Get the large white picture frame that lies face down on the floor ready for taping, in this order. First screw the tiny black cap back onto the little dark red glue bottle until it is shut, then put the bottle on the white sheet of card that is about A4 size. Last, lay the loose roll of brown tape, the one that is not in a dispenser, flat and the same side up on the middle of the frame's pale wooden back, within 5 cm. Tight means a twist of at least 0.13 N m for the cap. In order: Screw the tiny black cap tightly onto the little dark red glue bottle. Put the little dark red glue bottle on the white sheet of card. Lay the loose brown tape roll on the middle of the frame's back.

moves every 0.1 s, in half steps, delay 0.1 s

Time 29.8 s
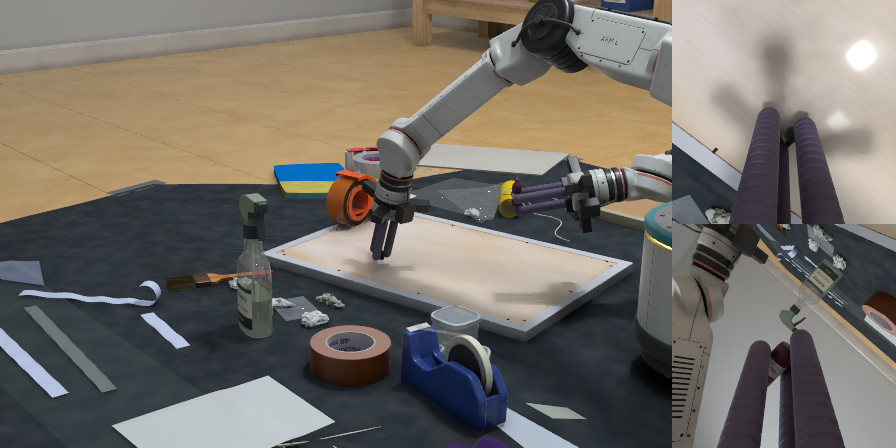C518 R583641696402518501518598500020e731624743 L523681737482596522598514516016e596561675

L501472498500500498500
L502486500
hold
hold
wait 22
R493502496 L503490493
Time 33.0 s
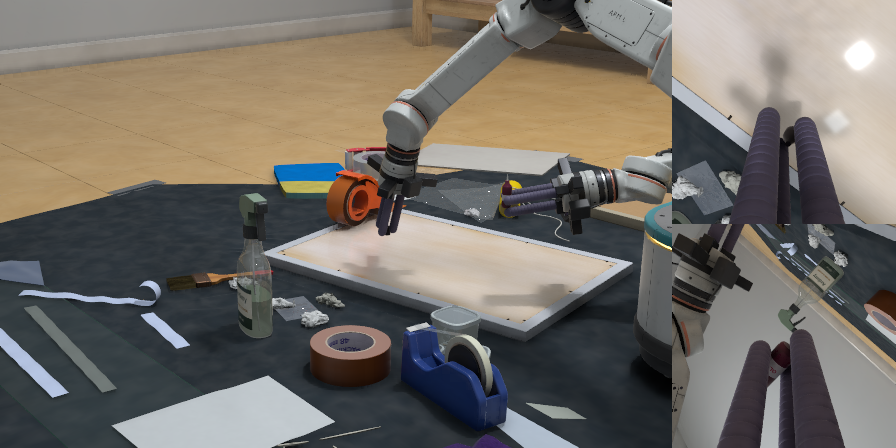C518 R575641693402517502517598500020e720626741 L528664730482596522598514517016e601538671

R436500470 L540438435500498498500e521408464
R438500471 L542440433e529416465
R445500476 L540438435498498499500e533422464
R454502480 L539438438
R470500484 L535438439498498499500
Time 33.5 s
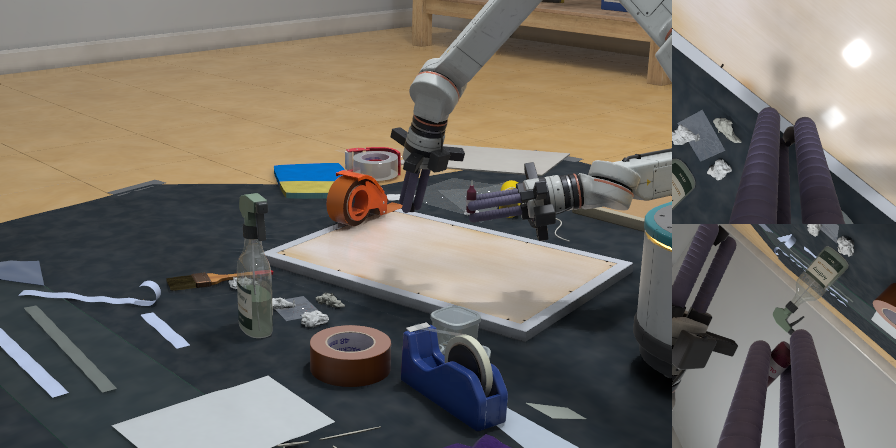C518 R558641685402517502517598500020e703628735 L539647712482596522597514518016e609513660

R481500490 L535438439
L537436438500498498500e537434446
L537436438e534436441
L535438440498498499500e538444444
L534444445e546454450
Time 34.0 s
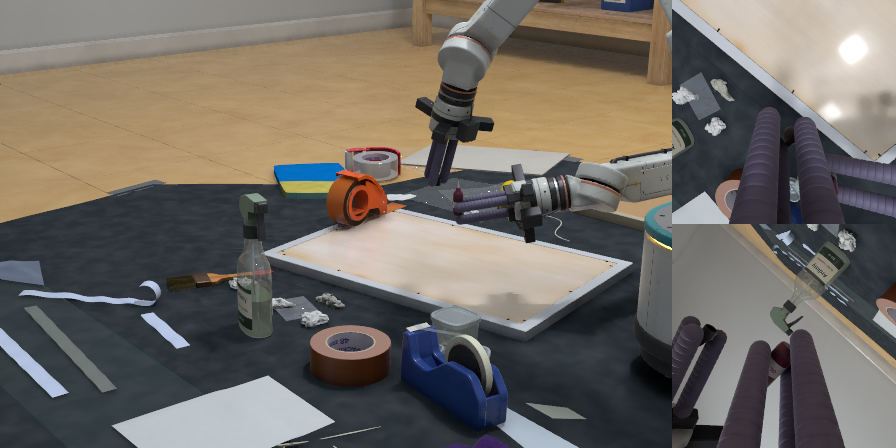C518 R555641684402517502517598500020e701628733 L548630697482596522597514520016e617498648

L528460452498498499500
R500500498 L519476465
L512490479
L506500488
hold
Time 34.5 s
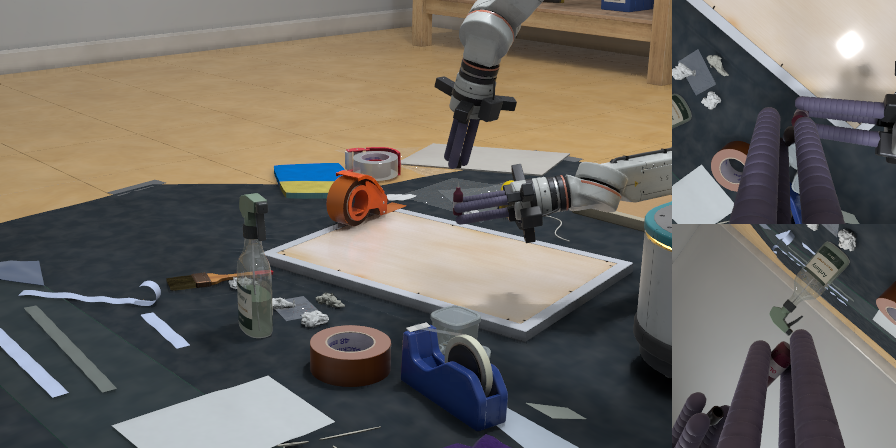C518 R555641683402518502518598500020e701628733 L555621686482596521597514521015e625490638

hold
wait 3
R500500502
hold
R502500501
hold
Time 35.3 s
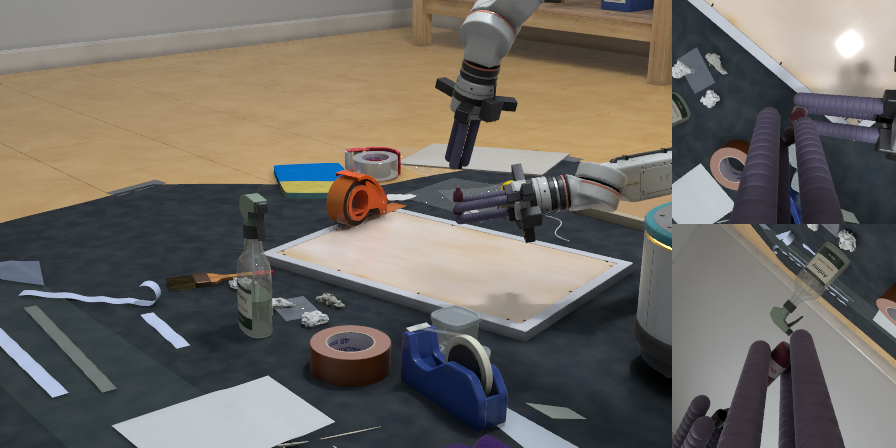C518 R555641684402518502518598500020e701628734 L555621686482596520597514521015e625490638

R500502500
hold
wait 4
L502508500
L501516498
L501522498
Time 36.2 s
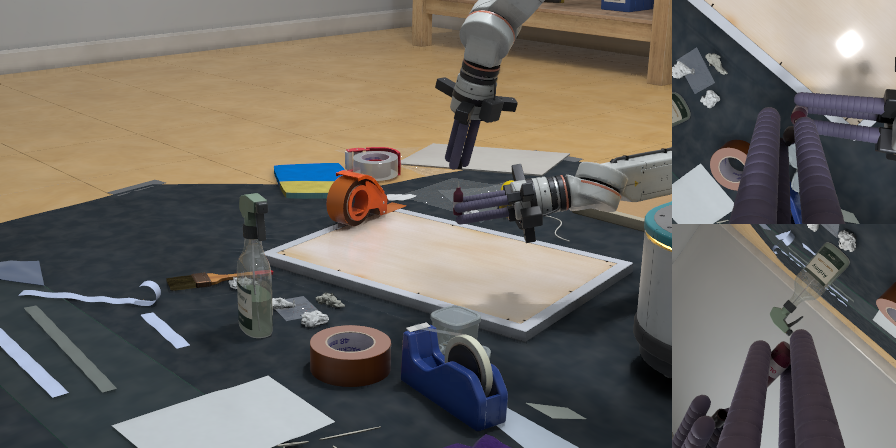C518 R555641684402518502518598500020e701628734 L555622686482596520597513521015e624490638

L500526500
L500526500
L500522500
L502518500
L502514500500500502514
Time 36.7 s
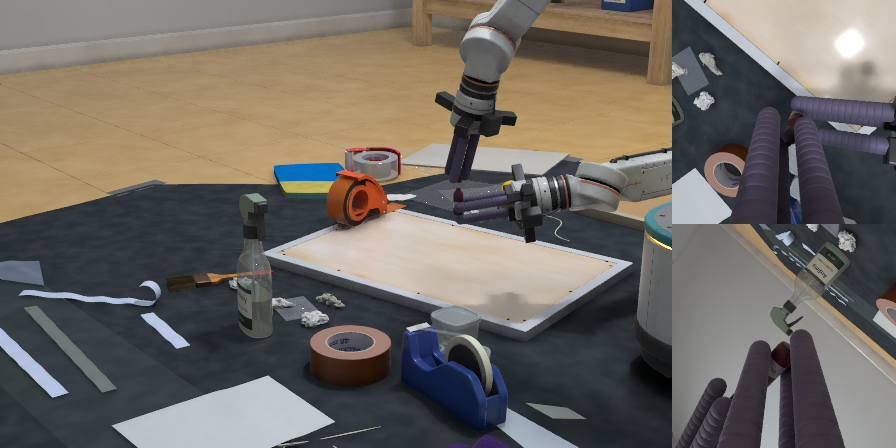C518 R555641684402518502518598500020e701628734 L555628686482596520597514521015e621492640

L500508500
L500504500502500500518
hold
L500500500500500500500
L500500500498500500500
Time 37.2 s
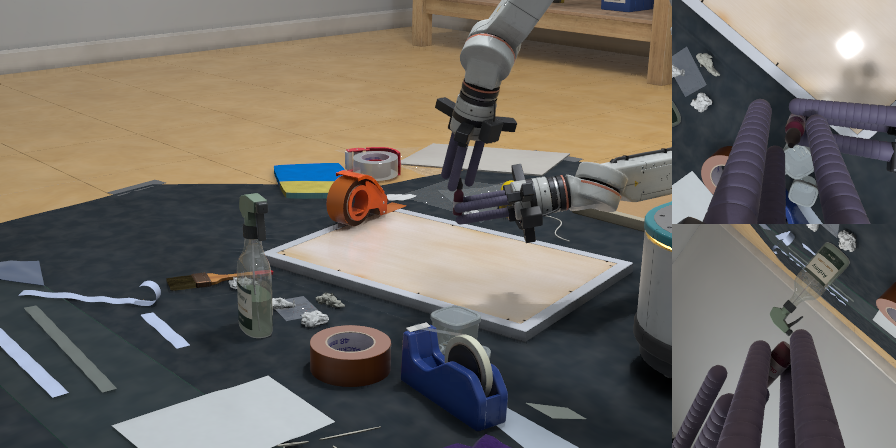C518 R555641684402518502518598500020e701628734 L555630686482596521597513521034e618492640

L501502498495500497500
L505504495489500490500
L507504494482500484500e503520532
L506506492477500479500e491524531
L506506492477500479492e484526530
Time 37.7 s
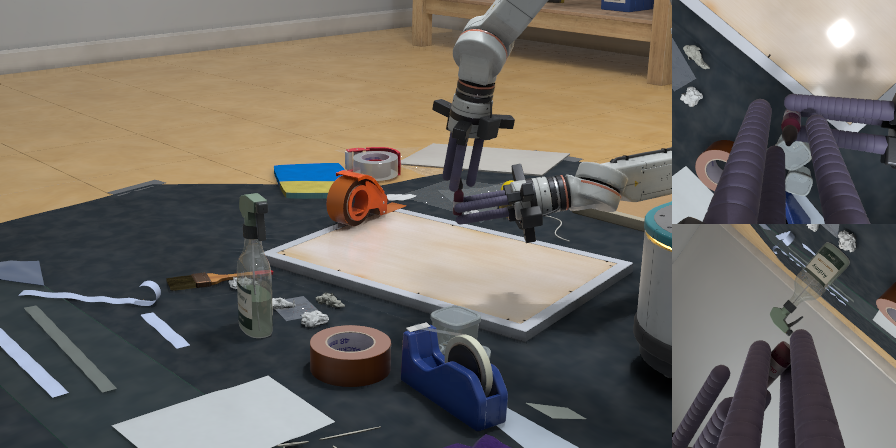C518 R555641684402518502518598500020e701628734 L556630685489599513598508520034e620495644

L504508493483500488500e489522523
L501506496490500494500
hold
L502502500
hold
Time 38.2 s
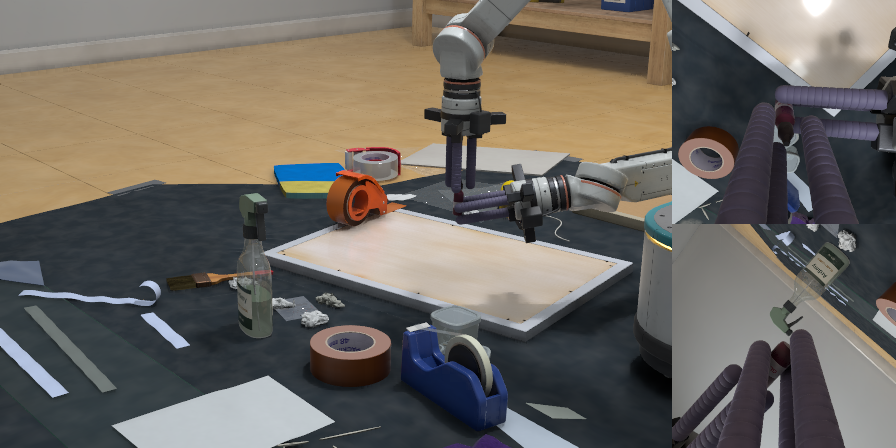C518 R555641684402518502518598500020e701628734 L556631684500600500598500519026e617499649

L500502500
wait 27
L500500500500500500474
hold
hold
hold
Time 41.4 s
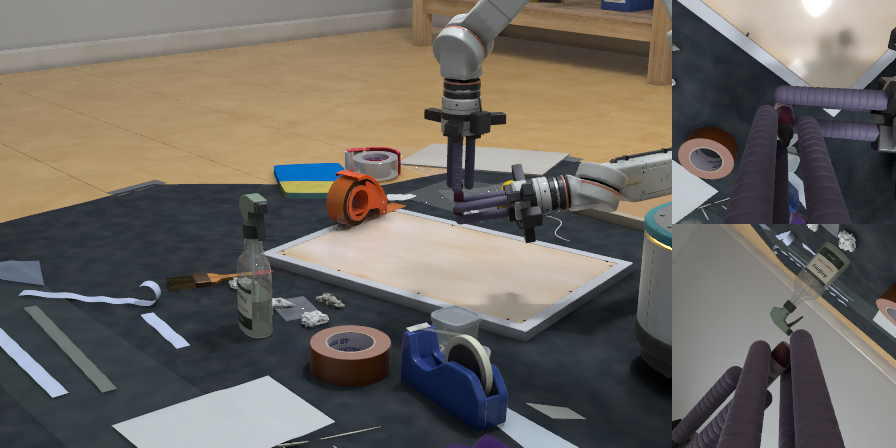C518 R555641684402518502518598500020e701628734 L556632684500600500598500519012e617499649

hold
L502502500
hold
hold
L500502500500506500500
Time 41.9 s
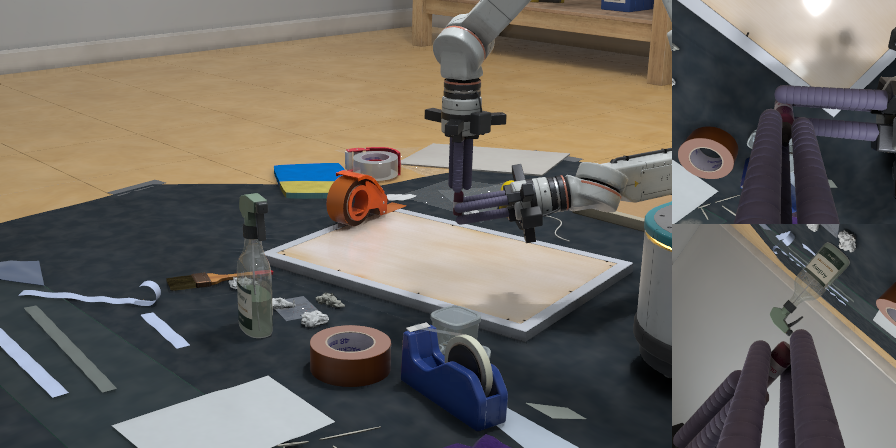C518 R555641684402517502517598500020e701628734 L557632684500600500598500519012e618499649

R500500500500498500500 L500502500500526500500
R500500500500494500500 L500504500500552500500
R500500500500492502500e509502502 L500502500502576500500
R500498498500492502500e510508498 L500502500500592500500
R502500500500492500500e510504500 L502504500500602500500
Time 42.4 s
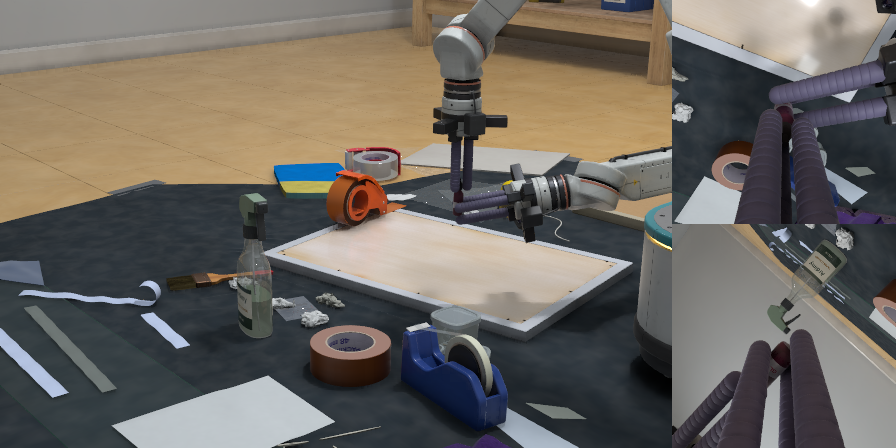C518 R555641684402517498517599500020e702628734 L556632684500600500598500482011e613498645

R502498500500492500500e509500504 L502502500500606500500
R500498498500490500500e504494507 L500502500500604500500
R500500498500490500500e502490510 L500502500500604500500
R500500498500492502500e501486512 L500502500500604498500
R500500498500492500500e500486510 L500504500500604498500
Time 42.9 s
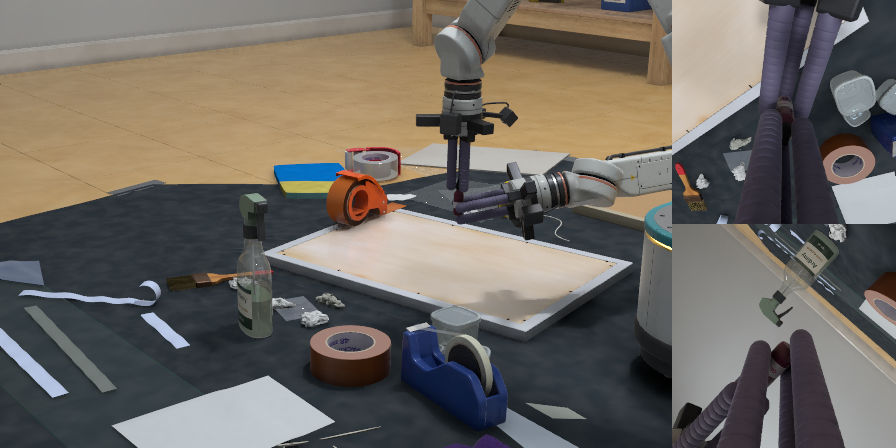C518 R555641684402517490517598502020e704626736 L557632684500600500529500404011e599496633

R500500498500490500500e502490508 L500504500502604500500
R501498498500490500500e504494507 L502502500502606500500
R501500498500490500500e503494505 L502502500500606500500
R500500498500490502500e501492506 L500502500500606500500
R500500498500492502500 L500504500500604500500
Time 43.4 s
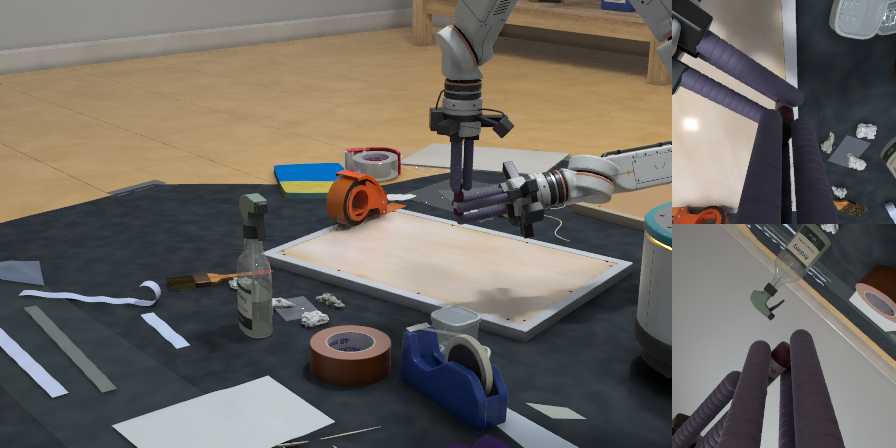C518 R555641683403518482517598503020e704625738 L557632684500600500442500419011e587498623

R500500498500492500500 L500504500500604500500
R500498498500490500500 L500502500500604500500e442536454
R501500498500490500500 L502502500500604498500
R501500498500490500500 L502502500500604498500
R500500500502490500500 L500504502500604500500
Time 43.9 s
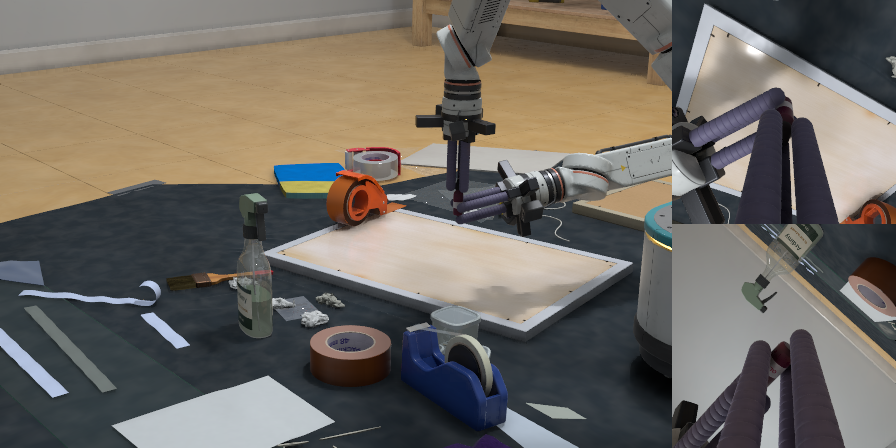C518 R555641683405517474517598504020e704621741 L557632684500600500400500507011e572506610

R500500500502492501500 L500504502500602500500e452548462
R501500498500492502500 L502502500500600500500
R501500496500490500500 L500504500500598500500
R500500498502492500500 L500502500500596500500
R500500498502492501500 L500502500500594498500e467546475
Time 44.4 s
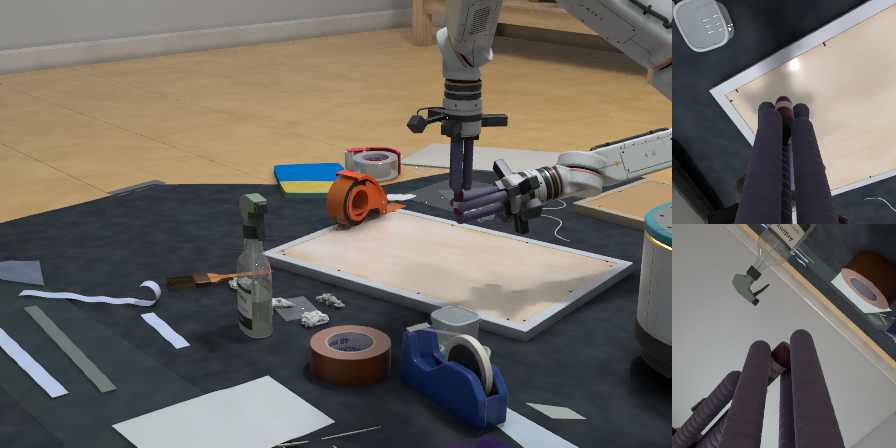C518 R555641683407517466517598505020e703616743 L557632684499600500450500586011e561517600

R501500498500492502500 L502502500500592500500
R501502498500492500500 L502504500500592500500
R501500498500492500500 L500502500500592500500e478540485
R500500498500492500500 L500502500500590500500
R501500498500492500500 L500502500500588500500
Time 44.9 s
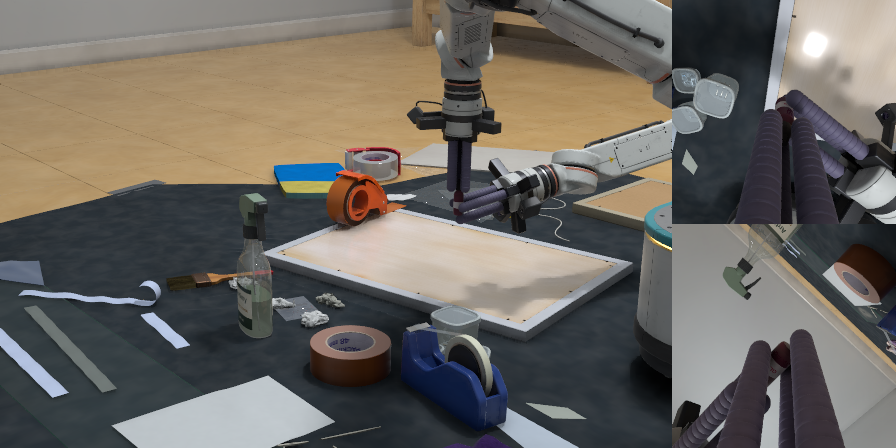C518 R555641683410517460516599507020e701612745 L557632684500600500536500593011e554528594

R501500498500492500500 L502502501500588500500e485536489
R502500500502490501500 L502502501500588500500
R501500498502490501500 L502502500500590500500
R500500498500492500500 L502502500500572500500
R500500498e491484504 L502504500500536500500
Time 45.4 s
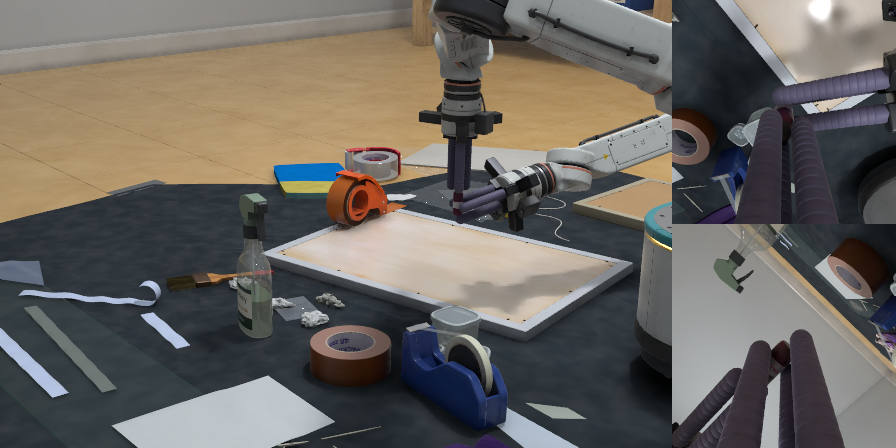C518 R555641683413517454515598508020e700608746 L556632684500600500594500535011e551537591

L502502501
hold
L504502501501500498500
hold
hold
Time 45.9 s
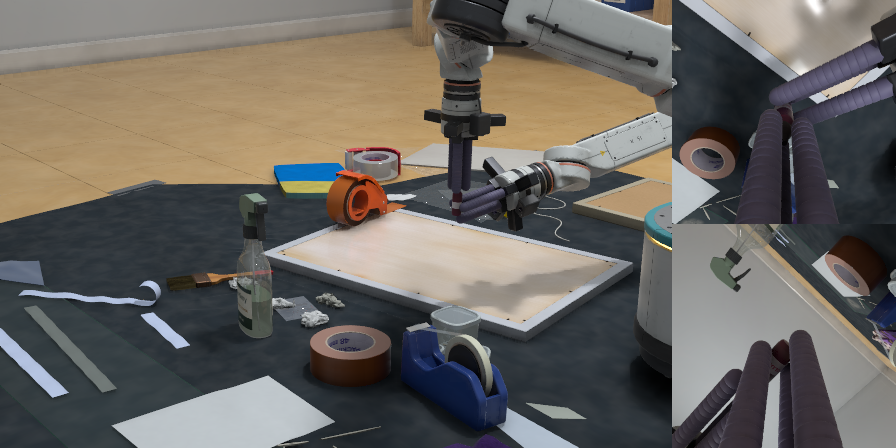C518 R555641683414518452516598508019e699606747 L556632684500600500598500519011e550538591

hold
hold
hold
hold
hold
hold
hold
hold
hold
hold
hold
hold
hold
hold
hold
hold
hold
hold
hold
hold
hold
hold
hold
hold
L502502501
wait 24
R500500498500500502514
R500500498500500502509
hold
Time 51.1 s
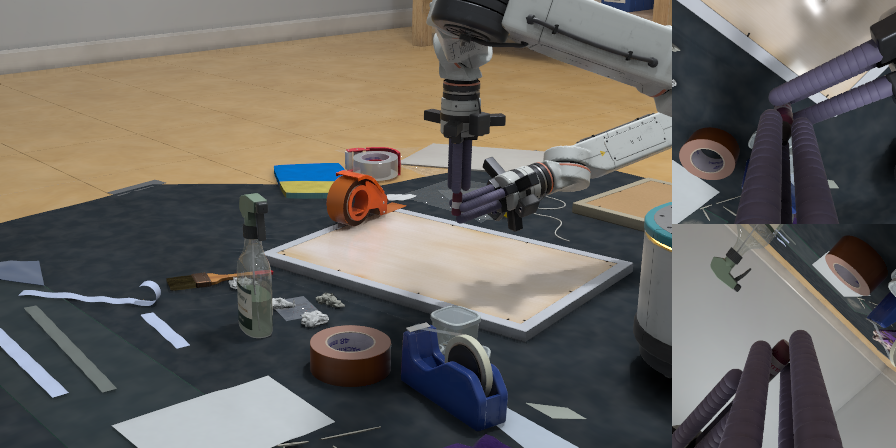C518 R555641683414517453515599508021e699607747 L556632684500600500598500519011e550538591

hold
R500502500
R498504499
R495506497
R491506496
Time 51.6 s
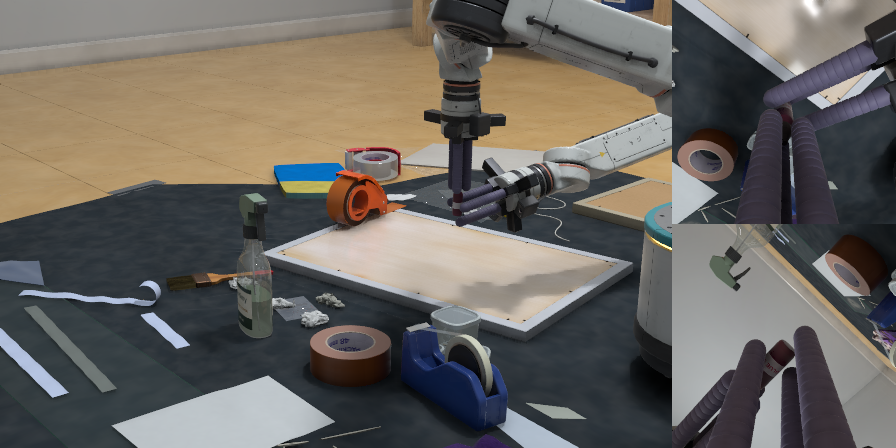C518 R555641682414517452515599508028e699607746 L556632684500600500598500519011e550539591

R491506496
R493504496
hold
hold
R500502500500500500472
hold
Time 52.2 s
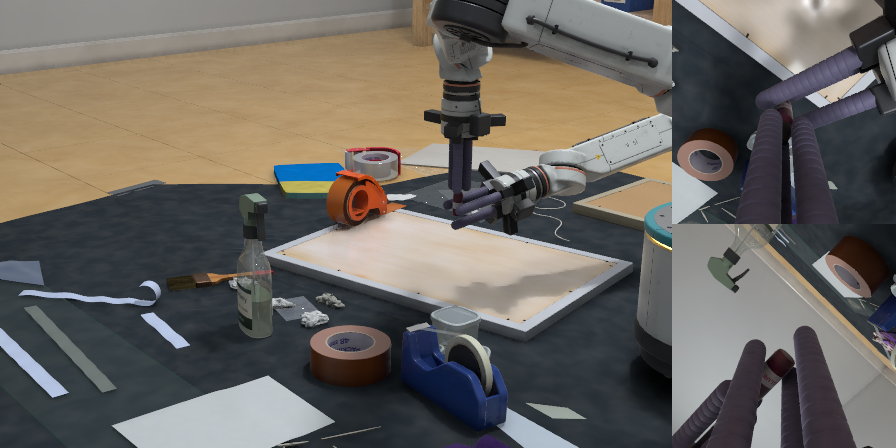C518 R553642681414517452515599508028e697608745 L556632684500600500598500519011e550539591

hold
hold
hold
hold
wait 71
L500500500500514502500
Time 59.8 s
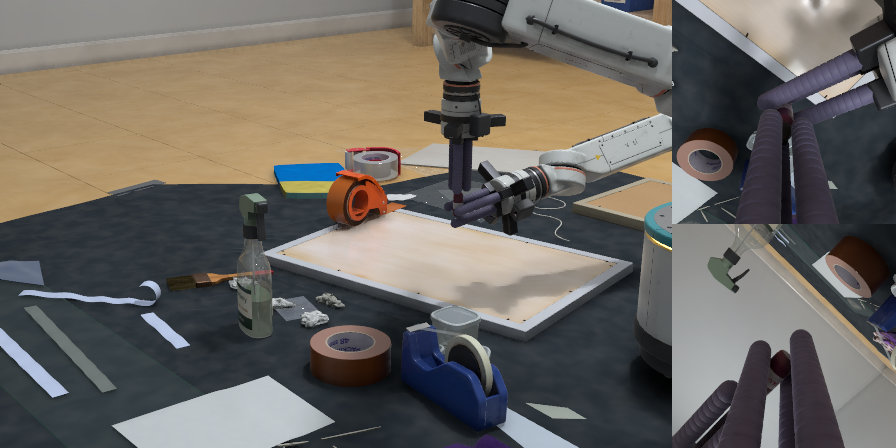C518 R553642681414517452515599508020e697608745 L557632684501600500598499519011e550539591

L500500500500528502500
L502500500500536500500
L502500500500540500500e493518496
L500500500500540500500
L500500500500538500500
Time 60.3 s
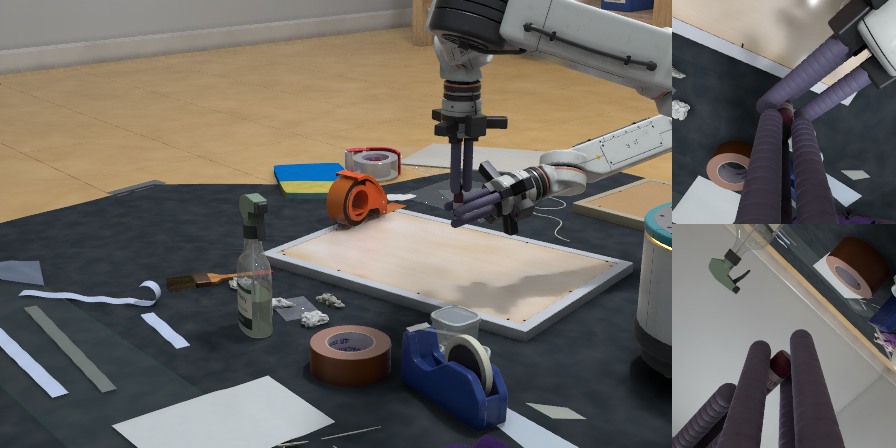C518 R553642682413517453515599508020e697608745 L557632684500600500600500491011e549541590

L500500500500530500500
L500500500500520500500
L500500500500512500500
hold
hold
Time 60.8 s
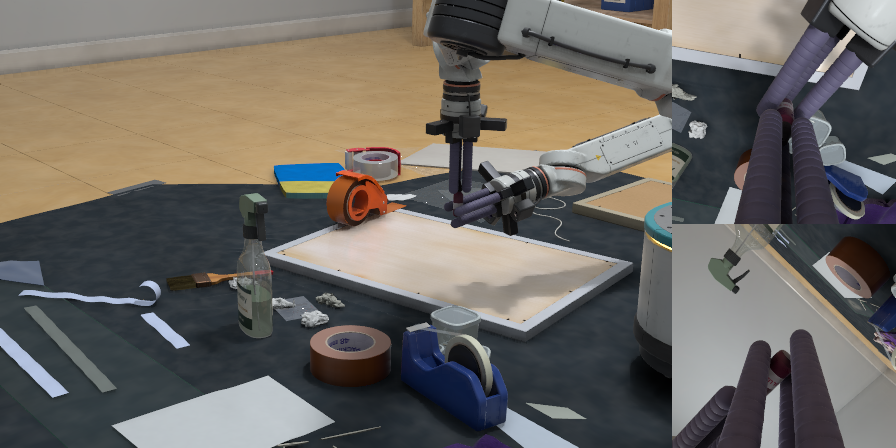C518 R553643682414517453515599508020e697608745 L556633684500600500596499471011e548543590

hold
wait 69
L500500500500502502500
L500500500500506502500
L500500500500508500500
L502500500500506500500
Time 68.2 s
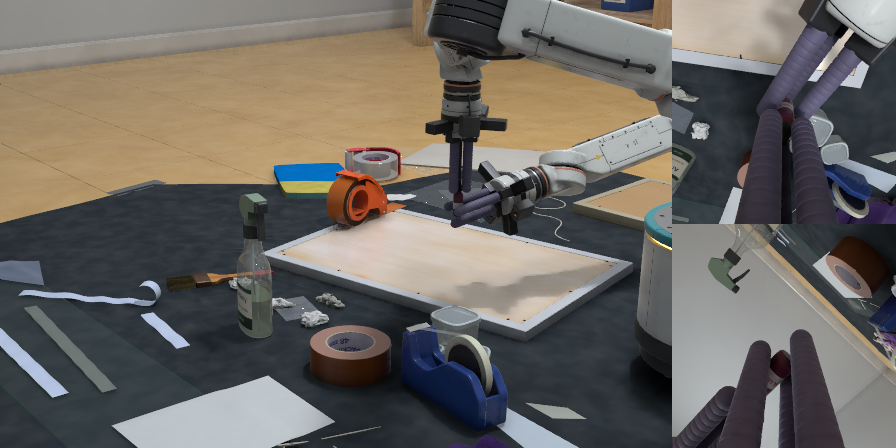C518 R553642682414517453515599508020e697608745 L556633684500600500595500468011e548543590

L502500500500506500500
hold
L500500500500504500500
hold
hold
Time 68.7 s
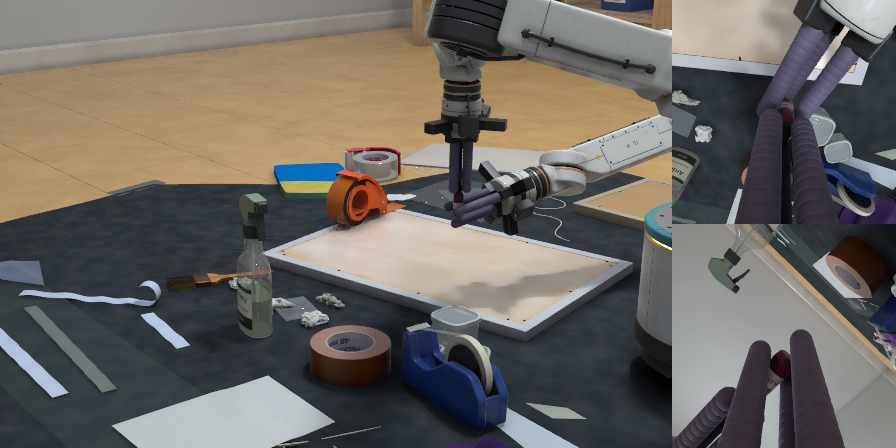C518 R553642682414517453515599508020e697608745 L557632684500600500594500465011e548543590

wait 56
L500500500500502500514
hold
L500500500500500500517
hold
hold
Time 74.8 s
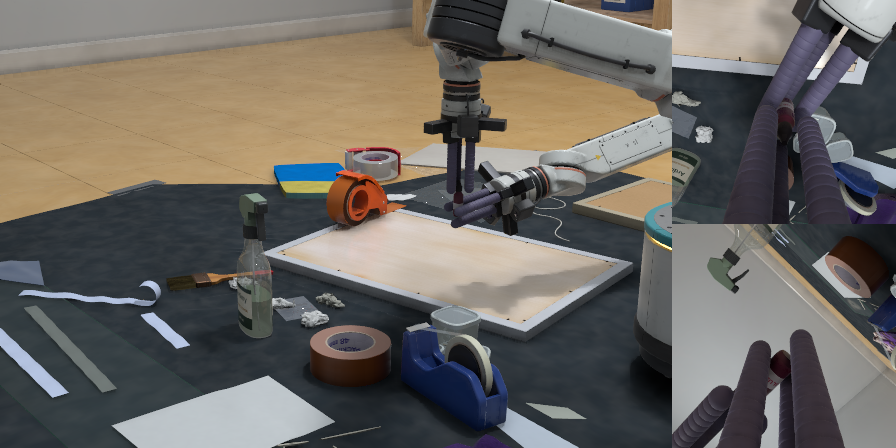C518 R553643681414517452515599508020e697608745 L556632684500600500593499464028e548543590

hold
L502500500502500501500
L500502502505492505500
L500502502508484508500
L499502502513472513500
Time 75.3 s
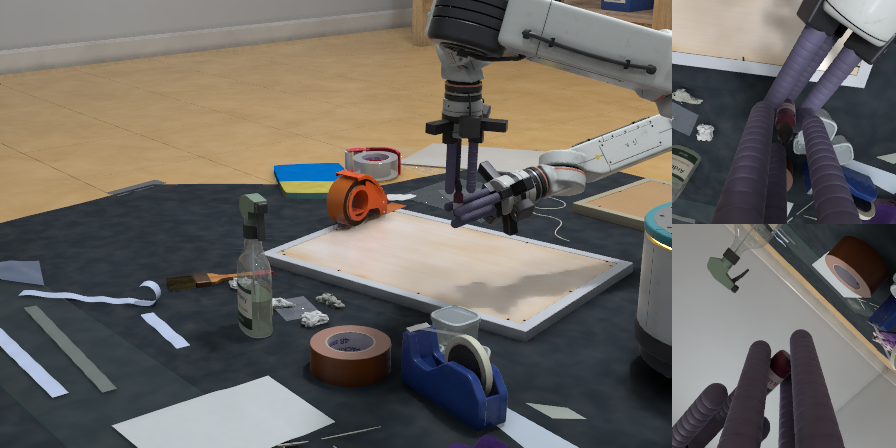C518 R553643681414517452515599508020e697608745 L556633684498600502595503468028e548543589

L497500505519464518500
R500500500 L497500505523460521500e503496479
L497500505525460519500
L495500503526460516500
L495498505528460516500e501502485
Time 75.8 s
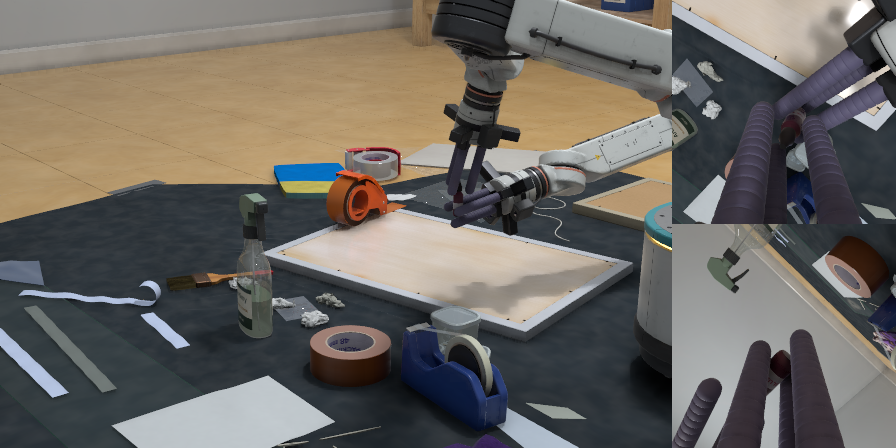C518 R553642681414517452515599508020e697608745 L555632685476595519597523510028e549541583

L495498503530462516500
L495498503530464514500
L496498501525470511500
L498500500518480506500
L498500500509490504500
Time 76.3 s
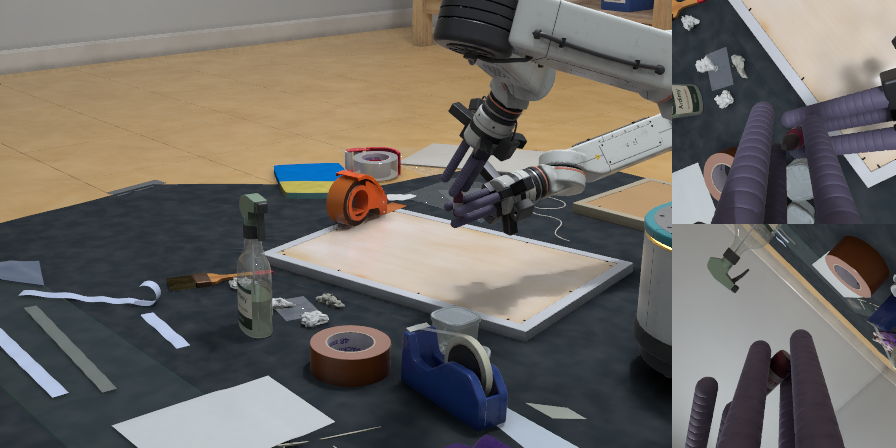C518 R553642681414517452515599508020e697608745 L554632686459586530587527542028e549542581

hold
hold
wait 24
L501502498500500500494
L501504496500500500472
Le497510495
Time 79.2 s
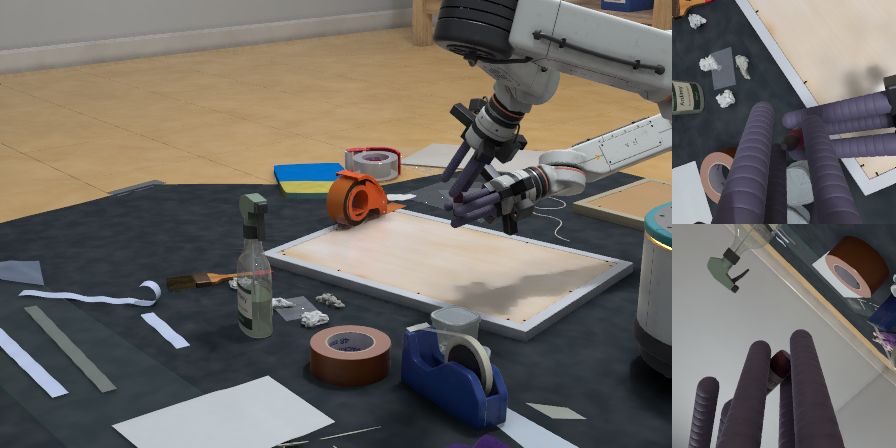C518 R553642681414517452515599508020e697608745 L554632686457585531585527545021e549543580

hold
hold
hold
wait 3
L500500500500502500500
L500500500500506500500
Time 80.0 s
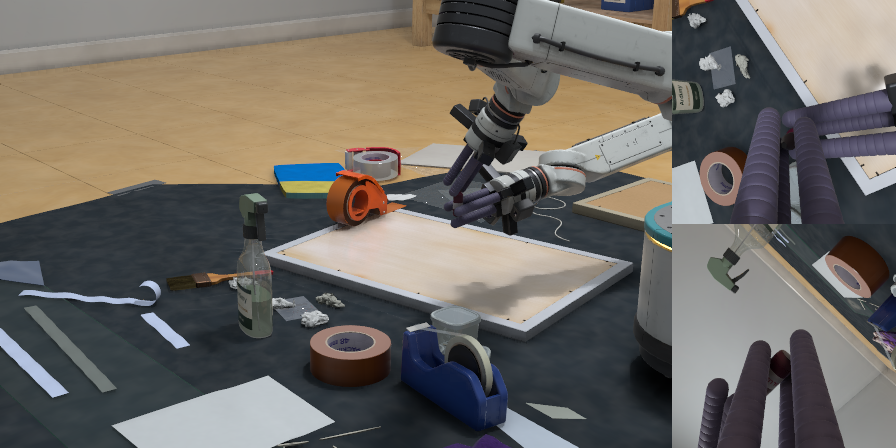C518 R553642681414517452515599508020e697608745 L554632685457585531585526545015e549544580

L500500502500512500500
L502500501500520502500
L502500501500526502500
L502500501500528500500
L503500503500528500500
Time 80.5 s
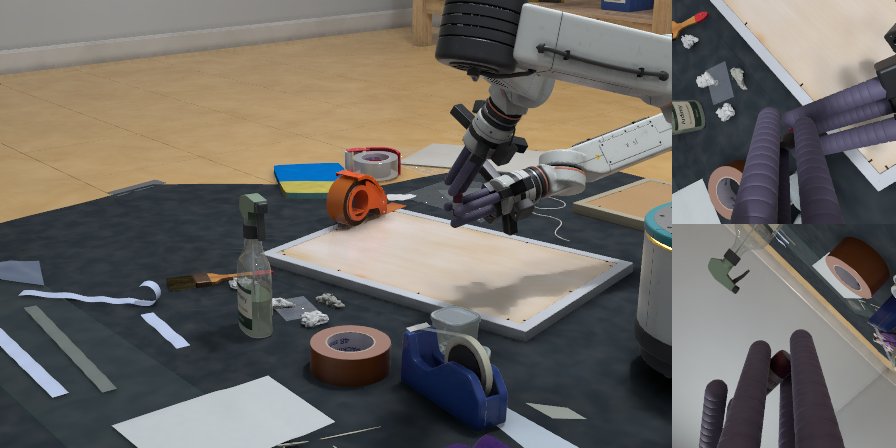C518 R553642682414517453515599508020e697608745 L554632686463585537591527530015e549547575

L503500503502526500500
L502500501502524500500
L502500501500520500500
L502500501500516500500
L502500501500512500500
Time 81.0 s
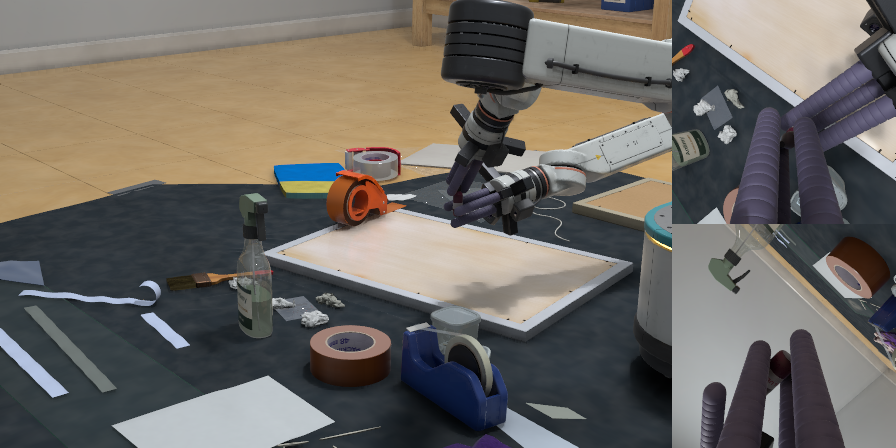C518 R553642682413517453515599508020e697608745 L555632686472585544596526510015e550551567

L502500501500508500500
hold
L500500502502504500500
hold
hold
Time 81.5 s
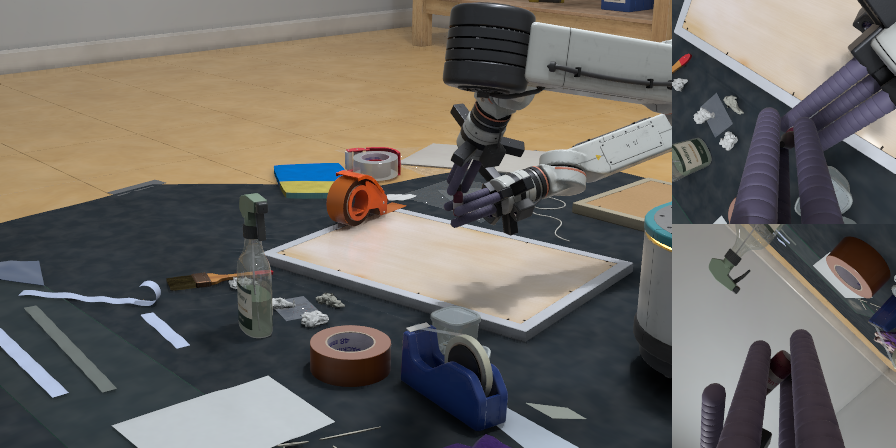C518 R553642682413517453515599508020e697608745 L555632686475585546596526505015e550552565

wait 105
R501500498500498500515
R501500498500498500508
hold
hold
hold
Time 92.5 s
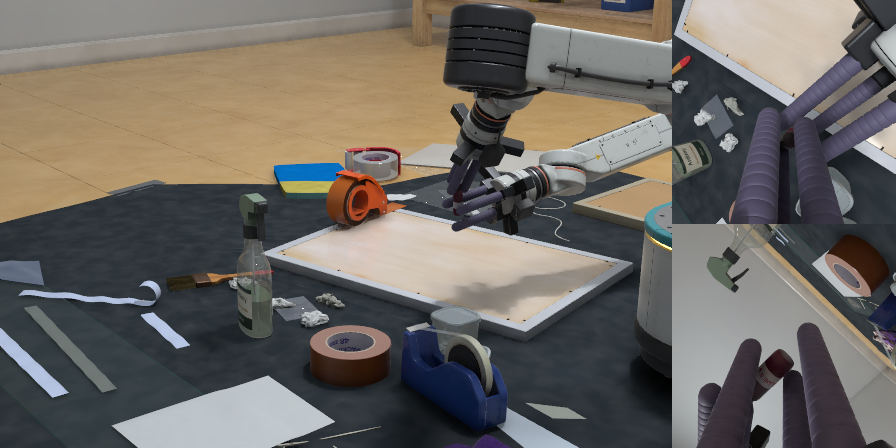C518 R553642681414517452515599508035e697608745 L555632687475585547596526505015e550552565

hold
R500502500500500500512
hold
R502500501
R512500507
R524500513
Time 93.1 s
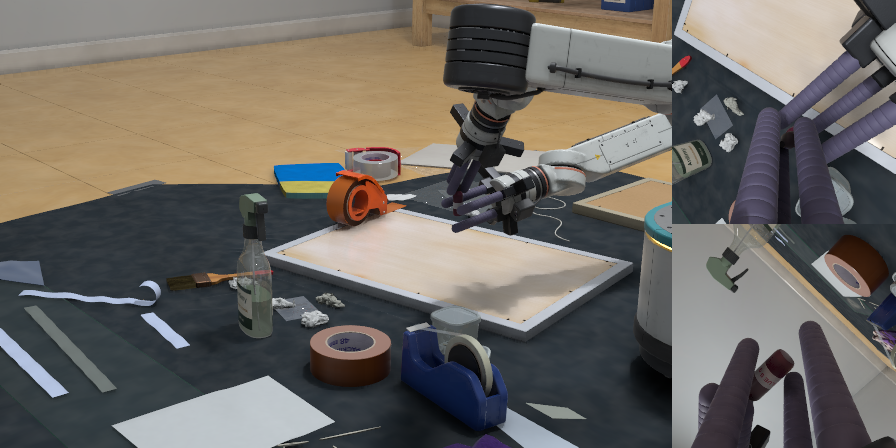C518 R553642682414517452515599508040e698607746 L555632687475585547596526505015e550552565

R539500520 L494504493500498502500
R554500529 L484508483500494502500
R568496536 L468514466500488500500
R576492538 L452522452500482500500
R583490540 L438528438500476500500e517546441
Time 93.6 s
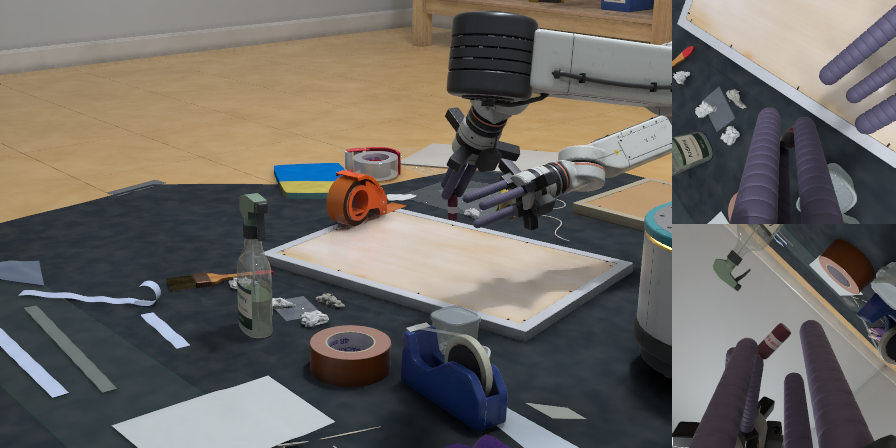C518 R565642688414517452515598508040e709606750 L551634683472585545596526510015e551554561

R588488541 L430532428498472500500
R590486543 L425534425498472500500
R590484543 L425532425499472502500
R590488543 L427534425499472502500
R590486543e592464499 L425532425500470502500
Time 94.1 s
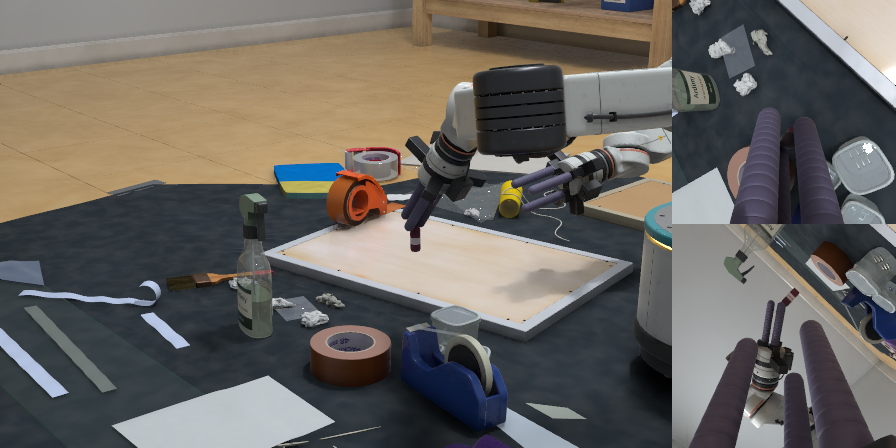C518 R589638700414517453515598508040e734598756 L532642663462585537591526533015e558568544

R581488539e583466495 L425534425500470500500
R569490531e568472492 L427534425498472500500
R551494523 L427534423498472500500
R530496516 L427532425500472502500
R513498505 L427532425500472502500
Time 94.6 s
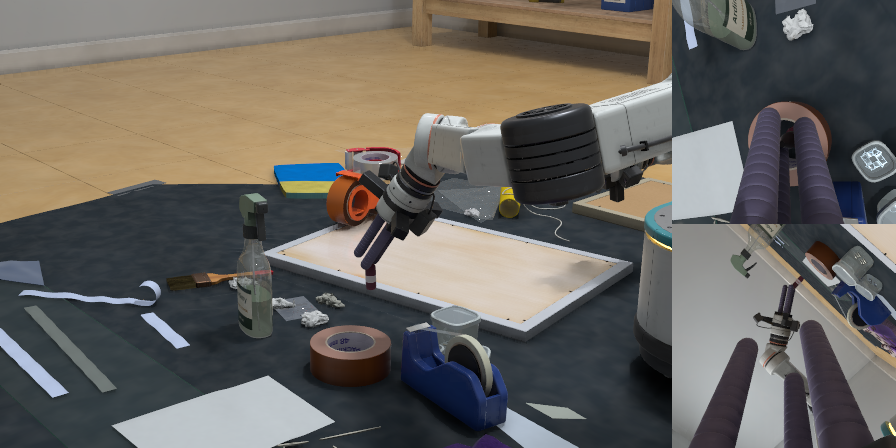C518 R609635710414517453515598508040e755590755 L512652642454585525579526556015e566578533

R504500501 L427532425498472500500
L429532424498472500500
L429532424500472502500
R500502500 L428532426500472502500
L429532424500472500500
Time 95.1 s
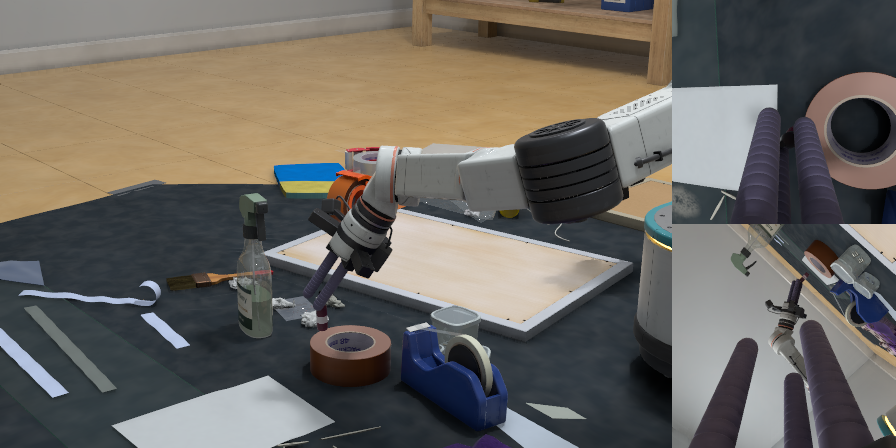C518 R611635711414517452515599508040e757589755 L489662619448585511559526577015e569581530

L431532426500472500500
L434532429499474502500
L446536443499478502500
L459542458500484500500
L476542475500490500500
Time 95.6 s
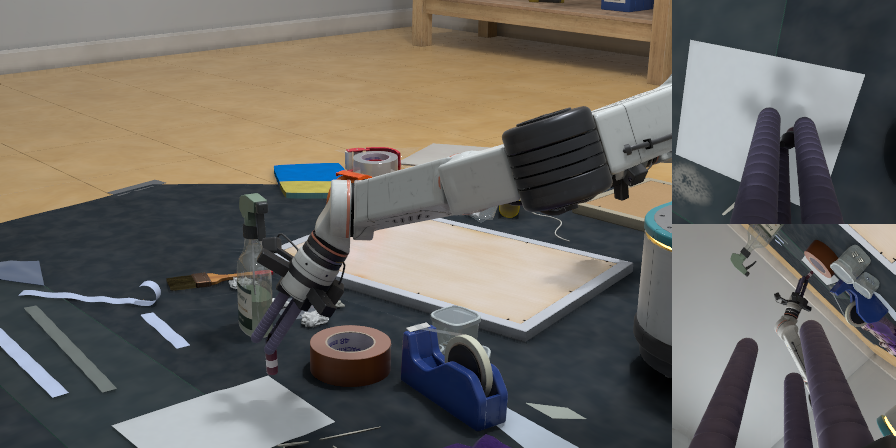C518 R611635711414517452515599508040e757589755 L473670601447585499540526588015e565577534

L489538488
L497530497
L502522500
L500512502
L500506500
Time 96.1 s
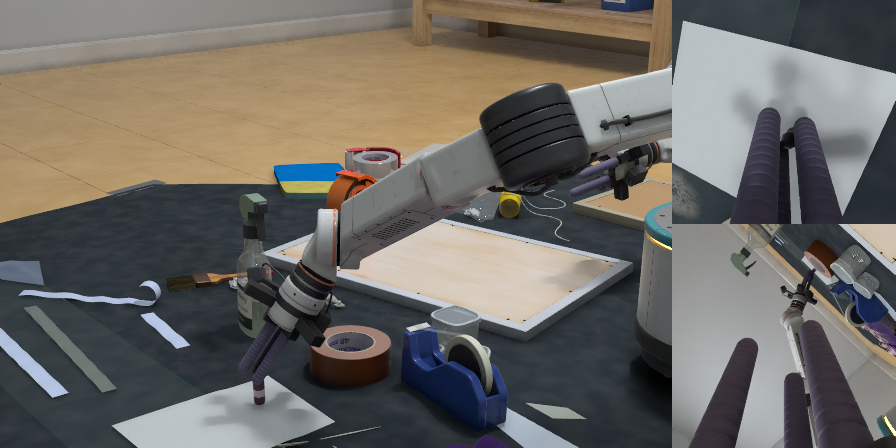C518 R611635711414517452515599508040e756589755 L470680598447585496536526589015e560573540

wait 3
L500502500
hold
L500502500500500500514
L500502500500500500507
hold
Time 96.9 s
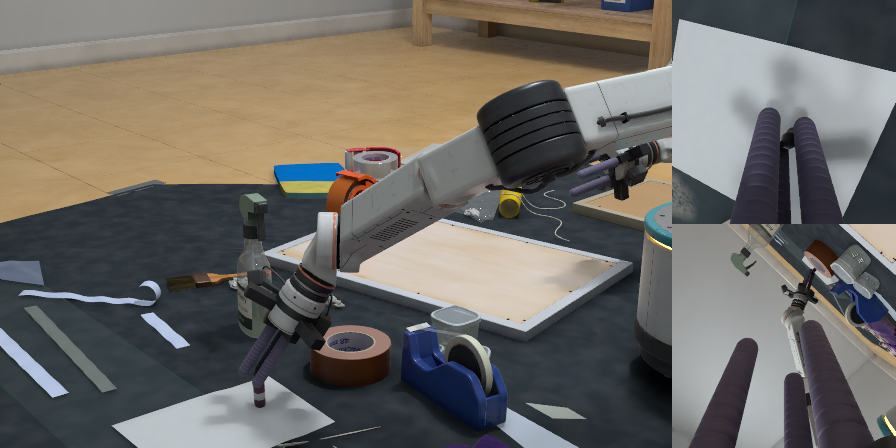C518 R611635711414517452515599508040e757589755 L470681598447585496536526589015e560573541

hold
L500500500500500502512
hold
L500500500500500500500
hold
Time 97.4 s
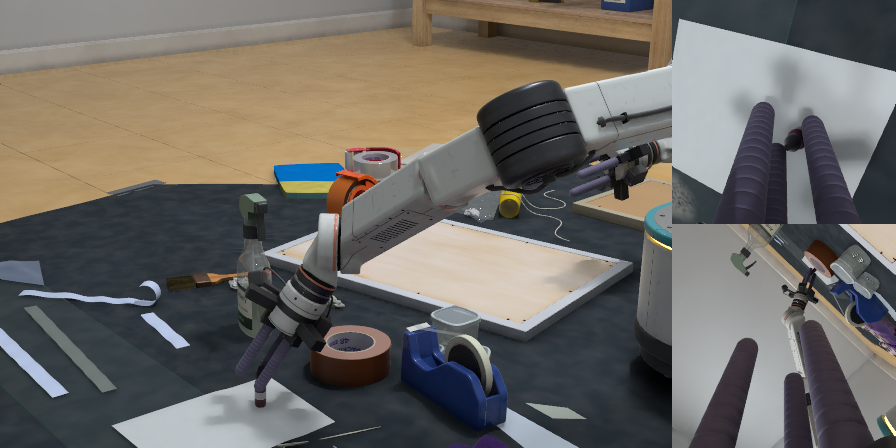C518 R611635711414517452515599508040e757589755 L470681598447585496536527589034e560573541

hold
L502496501
L506490501
L513478501
L518466500
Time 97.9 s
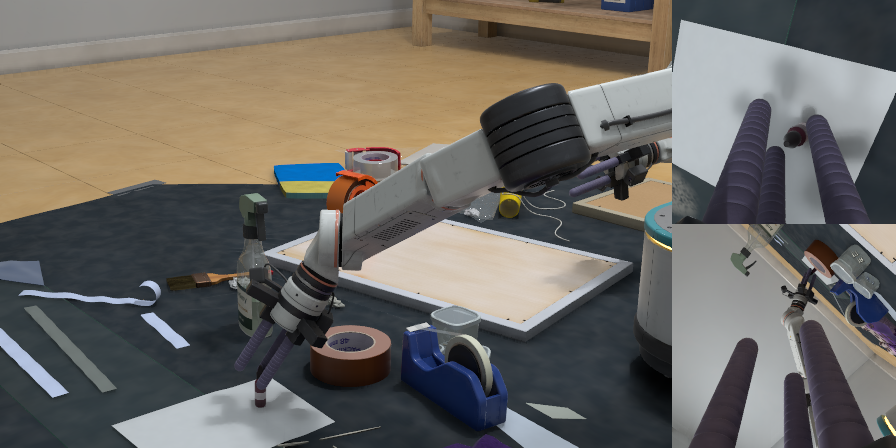C518 R611635711414517452515599508040e757589755 L471679598447585496537527589034e561573539

L523456503
L526452506499502496510
L533464517497508488500
L537482528497516480524
L542498540496522472500
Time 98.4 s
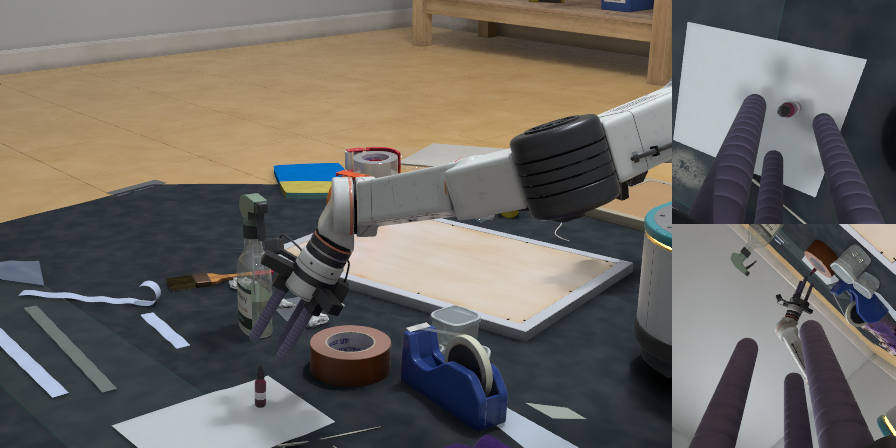C518 R611635711414517452515599508040e757589755 L479668601452588498542525587050e568580531

L546510549494526466514
L547514551493526463500
L547514551493526463500
L546514549494528464500
L543514545496526466500
